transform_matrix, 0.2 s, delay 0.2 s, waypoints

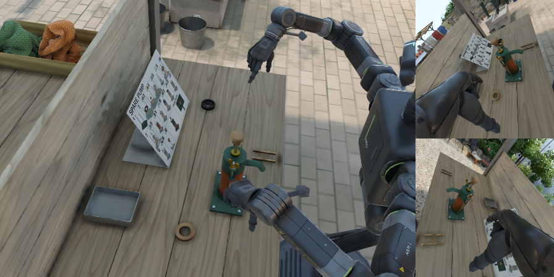R 448 -310 1102, 4 8 -100, 53 84 9, 72, tips 15 -12 123, 15 105 124, 7 44 74, -9 40 66, -21 39 59. L 450 301 1102, 4 -7 -100, -53 85 -9, 72, tips 15 12 123, 15 -106 123, 6 -43 74, -10 -40 66, -21 -39 60. Base. Camera 492 947 2000, 7 -70 -71, -99 -16 6
right matrix: -0.848 0.528 0.043 0.448 0.530 0.845 0.077 -0.310 0.005 0.088 -0.996 1.102; gripper: 0.072; thumb: 0.015 -0.012 0.123; index: 0.015 0.105 0.124; middle: 0.007 0.044 0.074; ring: -0.009 0.040 0.066; little: -0.021 0.039 0.059
left matrix: -0.850 -0.525 0.045 0.450 -0.527 0.847 -0.073 0.301 0.001 -0.085 -0.996 1.102; gripper: 0.072; thumb: 0.015 0.012 0.123; index: 0.015 -0.106 0.123; middle: 0.006 -0.043 0.074; ring: -0.010 -0.040 0.066; little: -0.021 -0.039 0.060
base: 0.000 0.000 0.000

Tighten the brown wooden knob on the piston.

done
